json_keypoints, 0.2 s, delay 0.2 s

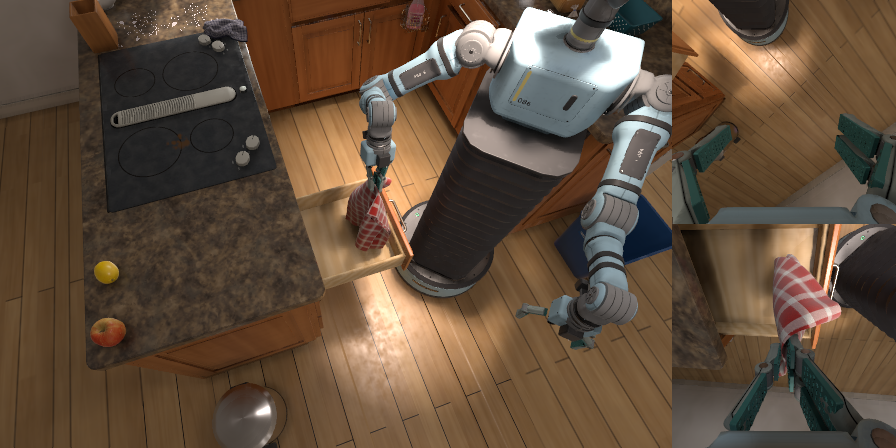R 361 -319 1063, 23 12 -97, -70 71 -8, 7. L 552 212 1078, 0 0 -100, 0 100 0, 120. Camera 923 -159 1970, -39 -20 -90, -45 89 0
{"right": {"points": [333.0, -333.3, 1179.1, 370.3, -328.2, 1064.3, 351.1, -309.0, 1062.2]}, "left": {"points": [551.8, 211.7, 1197.8, 551.7, 281.9, 1077.8, 551.6, 141.9, 1077.7]}}

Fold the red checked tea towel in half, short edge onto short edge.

{"right": {"points": [328.8, -330.7, 1199.0, 365.4, -323.6, 1084.3, 347.6, -305.9, 1082.5]}, "left": {"points": [551.4, 212.0, 1197.9, 551.4, 282.1, 1077.9, 551.3, 142.1, 1077.8]}}
